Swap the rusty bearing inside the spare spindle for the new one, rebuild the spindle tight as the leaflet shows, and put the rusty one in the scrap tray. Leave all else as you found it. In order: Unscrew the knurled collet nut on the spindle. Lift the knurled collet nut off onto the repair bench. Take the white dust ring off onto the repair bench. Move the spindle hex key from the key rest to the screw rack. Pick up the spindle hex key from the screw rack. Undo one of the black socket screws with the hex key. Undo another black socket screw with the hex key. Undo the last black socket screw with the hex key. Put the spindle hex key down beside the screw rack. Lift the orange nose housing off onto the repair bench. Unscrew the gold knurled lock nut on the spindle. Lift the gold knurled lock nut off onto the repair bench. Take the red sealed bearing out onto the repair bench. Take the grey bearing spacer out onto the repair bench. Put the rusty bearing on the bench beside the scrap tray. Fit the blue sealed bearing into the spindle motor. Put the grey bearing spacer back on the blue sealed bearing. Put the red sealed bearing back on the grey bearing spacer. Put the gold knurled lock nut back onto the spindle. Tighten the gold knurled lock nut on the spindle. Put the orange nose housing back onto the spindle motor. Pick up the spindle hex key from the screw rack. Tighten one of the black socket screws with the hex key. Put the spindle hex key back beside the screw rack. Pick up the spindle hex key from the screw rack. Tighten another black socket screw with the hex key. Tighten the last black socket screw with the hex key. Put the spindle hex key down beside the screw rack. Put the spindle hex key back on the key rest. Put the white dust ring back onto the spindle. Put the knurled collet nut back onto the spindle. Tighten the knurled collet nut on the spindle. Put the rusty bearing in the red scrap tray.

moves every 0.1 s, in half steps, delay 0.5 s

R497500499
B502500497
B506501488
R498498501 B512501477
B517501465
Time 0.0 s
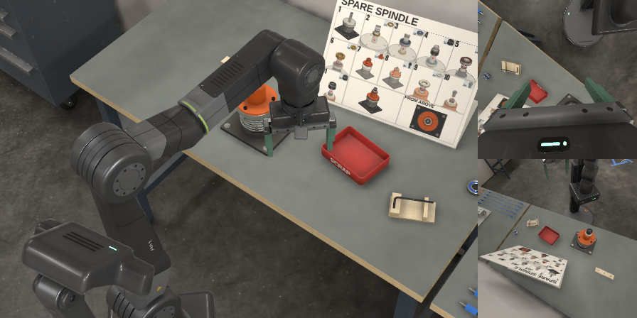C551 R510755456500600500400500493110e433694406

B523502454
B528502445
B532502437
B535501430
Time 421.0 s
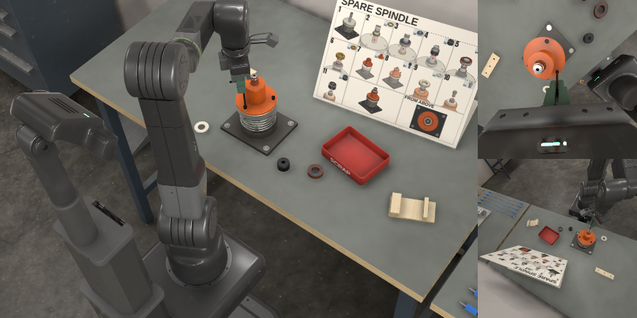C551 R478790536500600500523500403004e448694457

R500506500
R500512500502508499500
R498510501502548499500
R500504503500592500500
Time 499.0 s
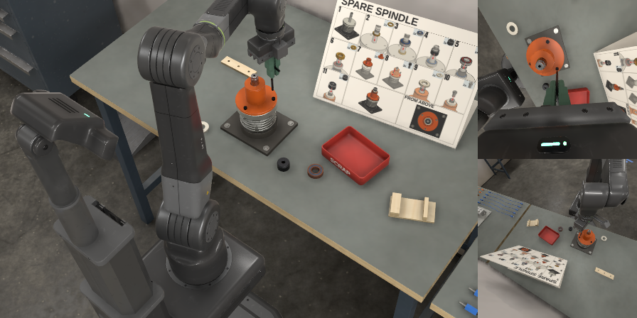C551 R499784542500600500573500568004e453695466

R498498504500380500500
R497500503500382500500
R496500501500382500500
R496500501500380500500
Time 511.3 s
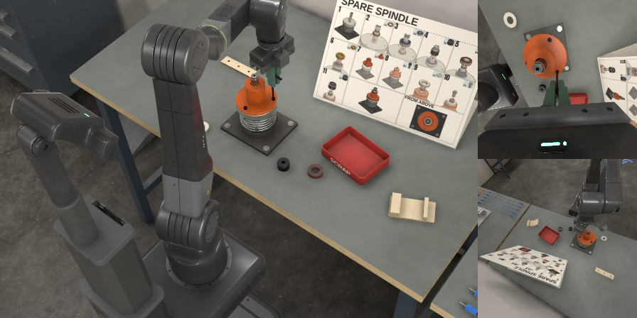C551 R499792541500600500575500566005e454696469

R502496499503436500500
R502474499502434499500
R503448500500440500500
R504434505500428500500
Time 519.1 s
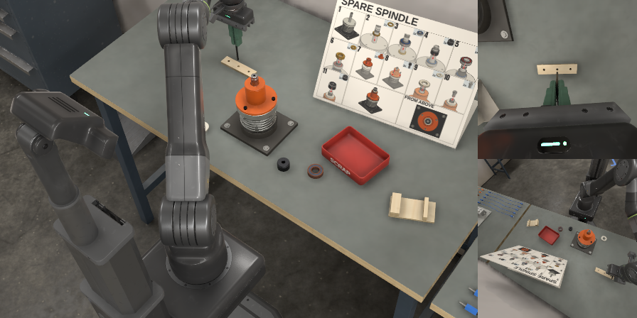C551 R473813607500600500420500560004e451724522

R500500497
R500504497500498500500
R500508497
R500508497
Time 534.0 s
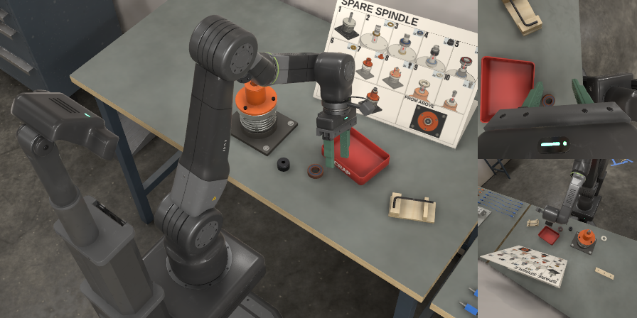C551 R532811492498589454436464432058e476703478

R386476567514558491500
R389480570515558490500
R390486572514556488500
R392492573511554488500
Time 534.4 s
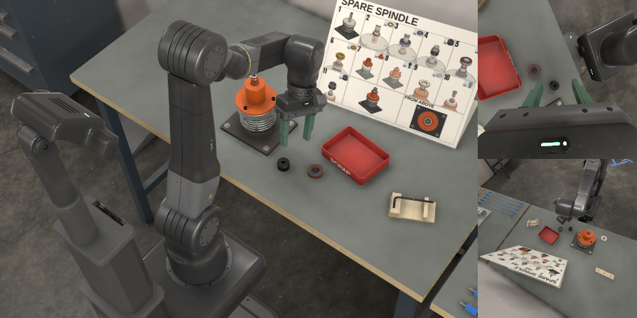C551 R507804504485594469413473460058e462697471

R396500575508552488500
R399510575508552488500
R409526572507546489500
R418538564505540490500
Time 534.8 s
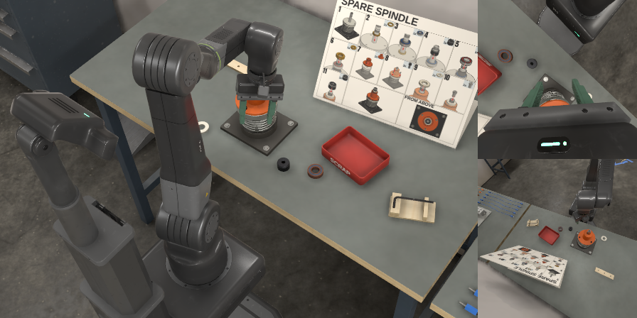C551 R483800519484598486401483497058e452695461

R433554554504536492500
R448566544504532492500
R465578530502528493500
R477584519503524495500
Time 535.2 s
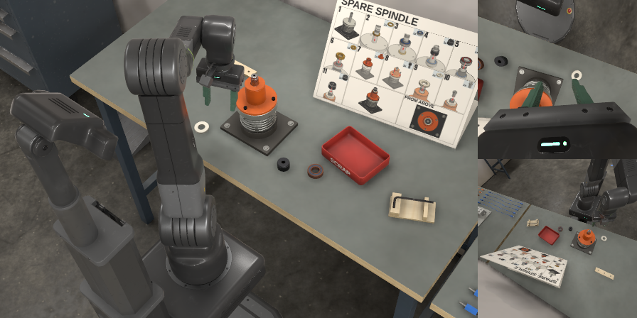C551 R461801535491599496406493533058e447694460

R489572509502518496500
R497552503502510499500
R502526499
hold
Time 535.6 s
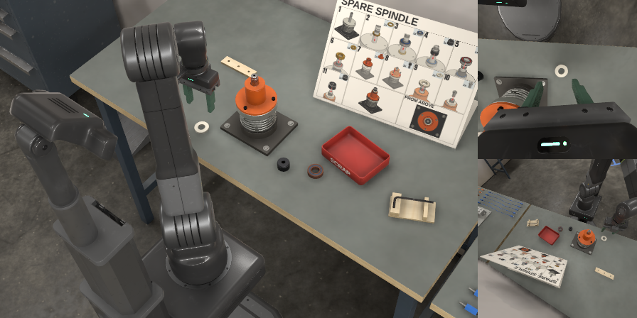C551 R448813545497600499417498556058e443696472

R500500497502500499500
hold
R502500499500500500500
hold
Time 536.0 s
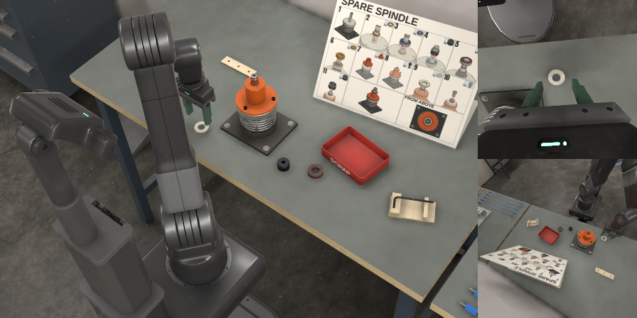C551 R445827547499600499424500565058e440700484

hold
hold
hold
hold
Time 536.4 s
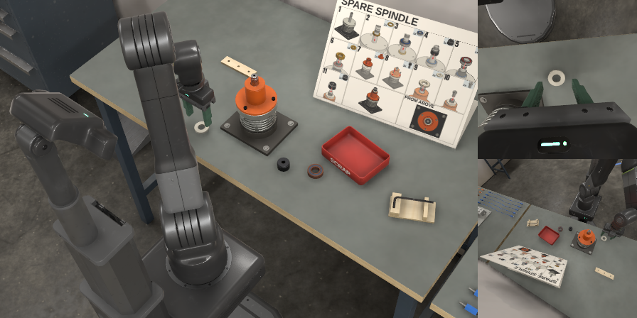C551 R445827547500600500424500565058e440700485

R503500497
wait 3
R502518499
R502538496
R500542497
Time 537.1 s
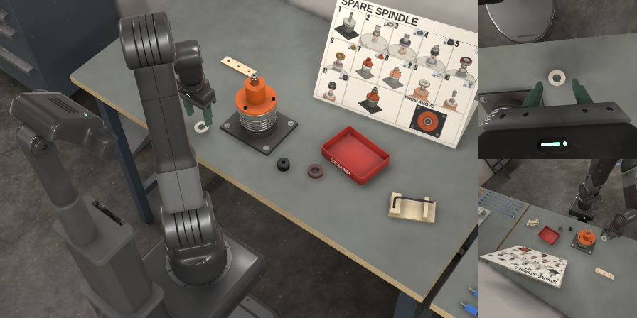C551 R446827547500600500424500565058e440701485

R502532499
R502516499
hold
hold
R500500497500500500460
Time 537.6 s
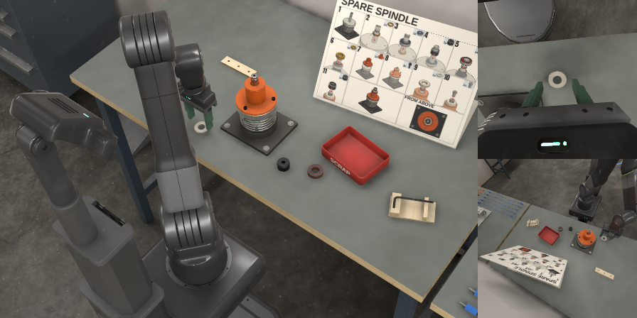C551 R446832547500600500424500565058e439702488

R502500499500500500460
R502500499500500500460
R502498499500500500460
R500498497500500500490
R500498497500500500490
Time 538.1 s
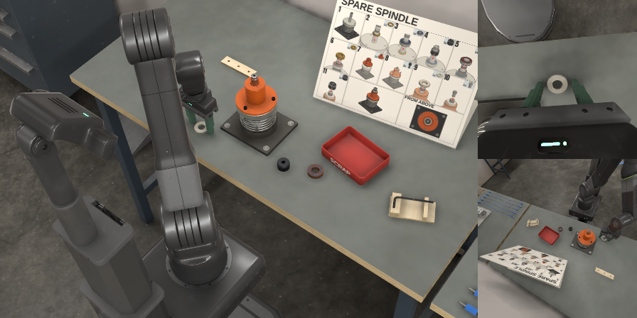C551 R446836547500600500424500565058e439703492

R500500497500500500490
hold
R500494500
R502472499
R503444497
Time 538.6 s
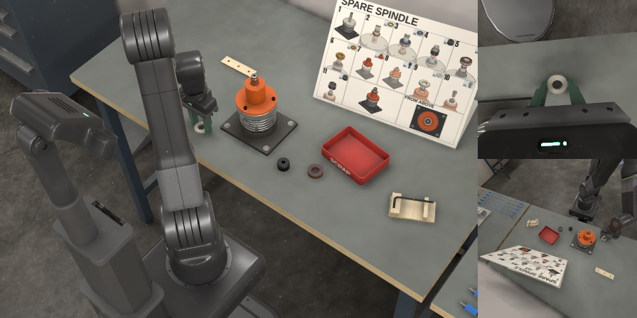C551 R446836547500600500424500565040e439703492

R510414497
R519394497
R531386497
R543386498
R554390496
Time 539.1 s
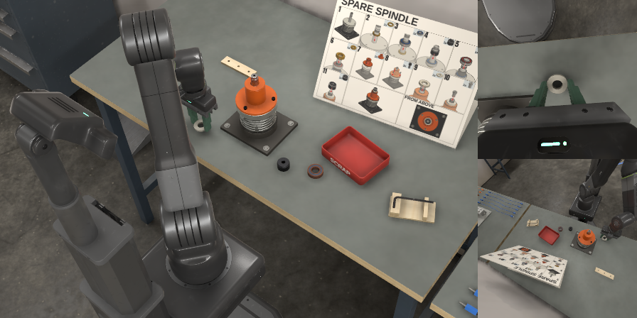C551 R446832547500600499424500565040e439703490

R566396494
R579404494
R587412495
R591428493
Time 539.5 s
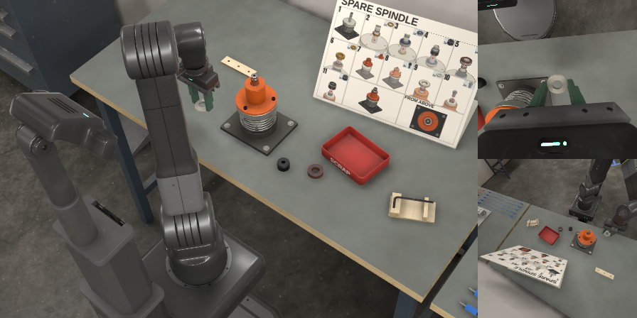C551 R451810547500600500424500565040e443697474

R590446495
R577476495
R561502495500500497500
R537524497
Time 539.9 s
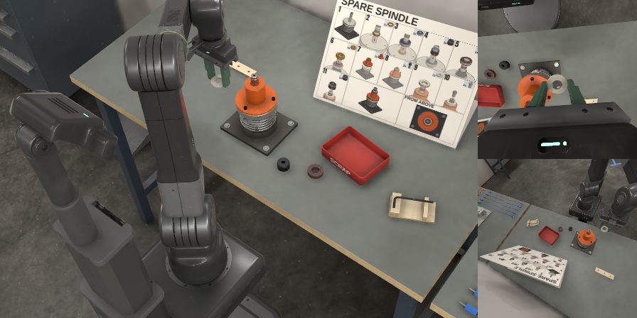C551 R466788546499600500424499565040e446695463

R514534498
R502524499
hold
R500500497
